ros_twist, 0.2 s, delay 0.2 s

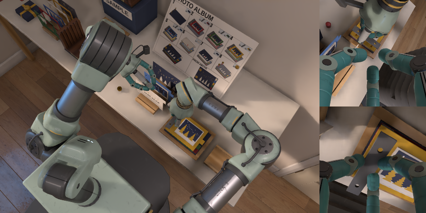R 440 17 866, -3 6 -100, -1 -100 -6, 19, tips 0 -21 147, 14 8 145, -13 9 144. L 408 140 1035, 17 -73 -67, -38 -67 63, 19, tips 0 18 147, 15 -9 147, -15 -9 147. Base. Camera 84 -161 1802, 33 26 -91, 65 -76 2

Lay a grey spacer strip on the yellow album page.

right_twist: {linear: {x: 0.006, y: -0.003, z: -0.005}, angular: {x: 0.11, y: -0.06, z: -0.01}}
right_gripper: {position: 0.004}
right_thumb: {thumb_x: 0.000, thumb_y: 0.000, thumb_z: 0.000}
right_index: {index_x: 0.000, index_y: 0.000, index_z: 0.000}
right_middle: {middle_x: 0.000, middle_y: 0.000, middle_z: 0.000}
left_twist: {linear: {x: 0.000, y: -0.002, z: 0.000}, angular: {x: 0.00, y: 0.00, z: 0.00}}
left_gripper: {position: 0.020}
left_thumb: {thumb_x: 0.000, thumb_y: 0.000, thumb_z: 0.000}
left_index: {index_x: 0.000, index_y: 0.000, index_z: 0.000}
left_middle: {middle_x: 0.000, middle_y: 0.000, middle_z: 0.000}
cmd_vel: {linear: {x: 0.000, y: 0.000}, angular: {z: 0.00}}
